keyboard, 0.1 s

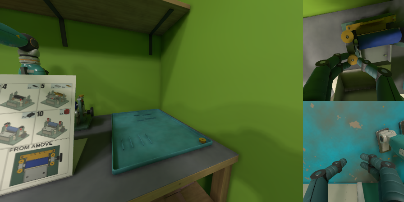R 99 699 -465, 0 100 0, -41 0 91, 33, tips 0 -26 146, 12 24 147, -12 24 147. L -532 74 468, 0 100 0, 99 0 16, 14, tips 0 16 145, 12 -17 146, -12 -13 145. Base. Head 46 11. Camera 1045, 0 19 98, 100 0 0

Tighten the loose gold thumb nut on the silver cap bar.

L> s1 e3 x14
